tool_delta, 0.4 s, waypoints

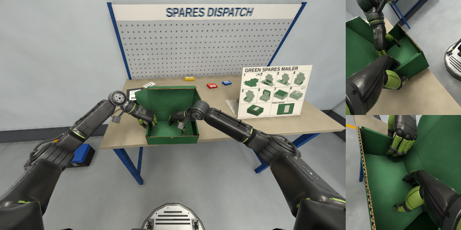R 22 516 409, -1 100 1, -74 -1 67, 79, tips 15 1 124, 21 94 125, 4 97 126, -13 95 122, -28 95 107. L -130 498 392, 4 100 0, -100 4 -1, 3, tips 15 -41 122, 19 -60 125, 4 -59 126, -11 -59 120, -27 -59 109. Base. Head 0 45. Camera 533, 0 71 71, 100 0 0

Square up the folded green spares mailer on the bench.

R499499507502500501501t502498500i500500500m499500500r500500500l500501500 L499500500500500499498t501490496i501505499m500504499r500502499l500501500 B500500500 E500500
